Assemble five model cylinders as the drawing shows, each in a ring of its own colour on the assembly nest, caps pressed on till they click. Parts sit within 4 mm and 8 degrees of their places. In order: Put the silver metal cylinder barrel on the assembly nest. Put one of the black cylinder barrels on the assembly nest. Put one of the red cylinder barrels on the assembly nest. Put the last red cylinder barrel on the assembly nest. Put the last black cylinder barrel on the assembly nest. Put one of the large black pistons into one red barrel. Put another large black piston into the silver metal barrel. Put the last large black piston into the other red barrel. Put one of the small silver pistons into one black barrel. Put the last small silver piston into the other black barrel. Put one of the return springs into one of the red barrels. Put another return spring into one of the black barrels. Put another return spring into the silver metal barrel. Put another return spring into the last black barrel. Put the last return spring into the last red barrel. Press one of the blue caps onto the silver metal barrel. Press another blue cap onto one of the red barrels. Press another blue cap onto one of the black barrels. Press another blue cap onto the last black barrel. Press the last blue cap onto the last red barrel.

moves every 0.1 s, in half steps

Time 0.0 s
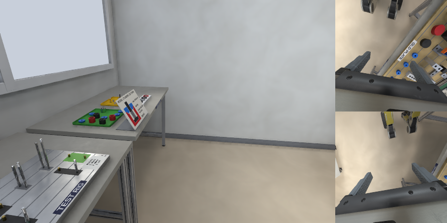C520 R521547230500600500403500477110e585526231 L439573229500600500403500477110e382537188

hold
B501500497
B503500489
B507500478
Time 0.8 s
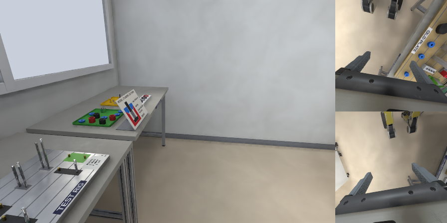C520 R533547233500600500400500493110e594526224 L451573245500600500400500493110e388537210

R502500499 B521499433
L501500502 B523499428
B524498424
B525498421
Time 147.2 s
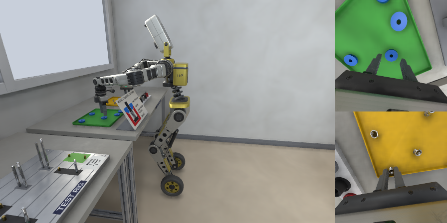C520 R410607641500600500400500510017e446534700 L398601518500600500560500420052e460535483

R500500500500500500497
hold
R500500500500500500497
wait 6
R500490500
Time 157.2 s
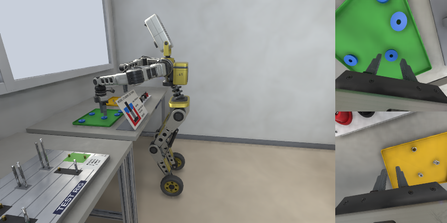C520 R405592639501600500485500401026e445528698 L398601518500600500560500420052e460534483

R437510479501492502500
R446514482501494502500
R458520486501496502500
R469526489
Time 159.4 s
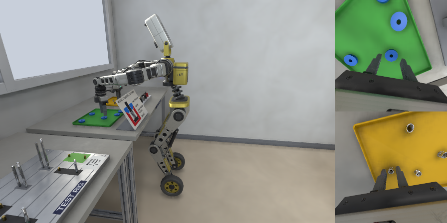C520 R391607634500600500490500400024e439536686 L398601518500600500560500420052e460534483

R500500500500500500497
hold
R500500500500500500497
hold
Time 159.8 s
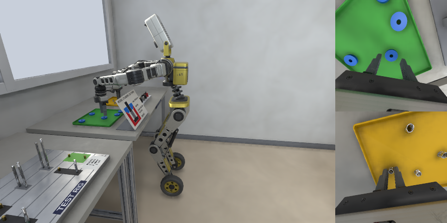C520 R391607634500600500490500400018e439536686 L398601518500600500560500420052e460534483

R500500500500500500497
hold
R500500500500500500497
hold
R500500500500500500497
hold
hold
R500500500500500500497
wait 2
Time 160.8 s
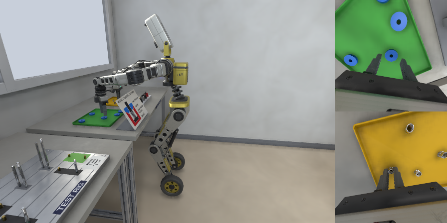C520 R391607634500600500490500400015e439536686 L398601518500600500560500420052e460534483

R500486500
R500470500
R500454500
R502444499
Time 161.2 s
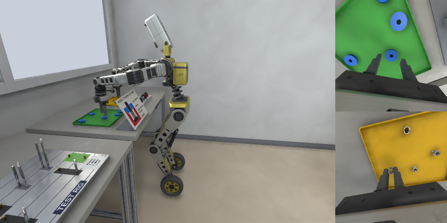C520 R391600634500600500490500400015e439534686 L398601518500600500560500420052e460534483

R507440500
R518444503
R534454502
R550464504e517470530
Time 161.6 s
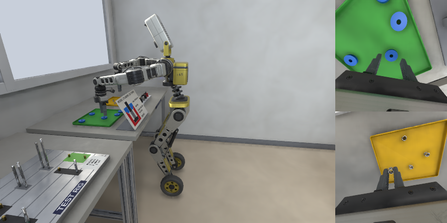C520 R397589634500600500490500400015e440528690 L398601518500600500560500420052e460534483

R571476507
R585484510
R594492509
R598500508
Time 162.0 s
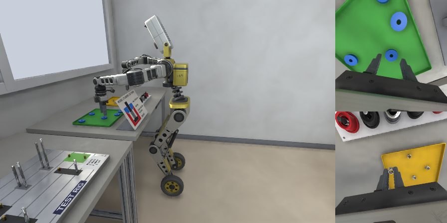C520 R415586636499600500490500400015e446523700 L398601518500600500560500420052e460535483

R598502508
R597500507
R594500506
R588502508
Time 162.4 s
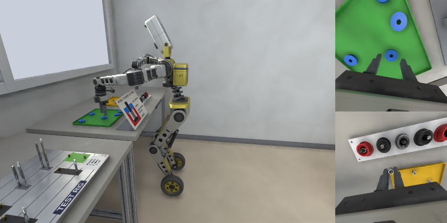C520 R436586638499600500490500400015e452523707 L398601518500600500560500420052e460535483

R578504507
R568504506e512494516
R555506505
R543508504
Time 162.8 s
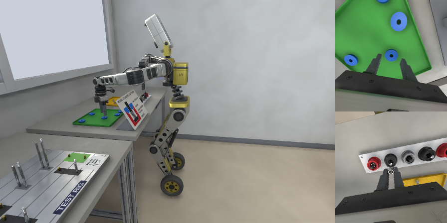C520 R449587639499600500490500400015e455522711 L398601518500600500560500420052e460534483

R530512502
R520510501
hold
R503502501
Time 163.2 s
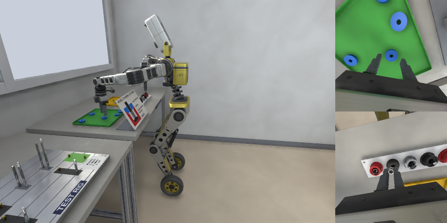C520 R453589640500600500490500400015e455524711 L398601518500600500560500420052e460534483

hold
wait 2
R492506498
R483512499
R480514499
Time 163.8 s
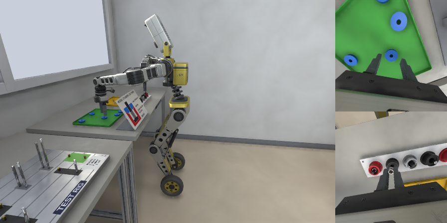C520 R451590640500600500490500400015e455524711 L398601518500600500560500420052e460534483

R485510498
R492506498
R497502499
hold
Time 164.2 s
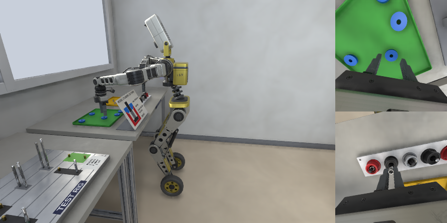C520 R449591639500600500490500400015e454525711 L398601518500600500560500420052e460534483

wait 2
R500502500
R499504498
R499506498
R499506498
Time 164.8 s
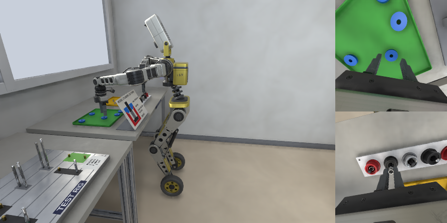C520 R449592639500600500490500400015e454526710 L398601518500600500560500420052e460534483

R500506500
R500504500
R502504499
R500504500
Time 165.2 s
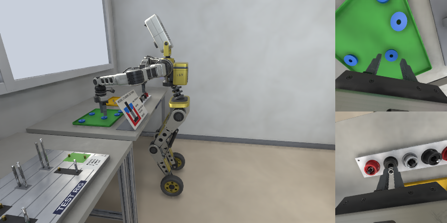C520 R449593639500600500490500400015e454526710 L398601518500600500560500420052e460534483

R500504500
R500504500
R500506500
hold
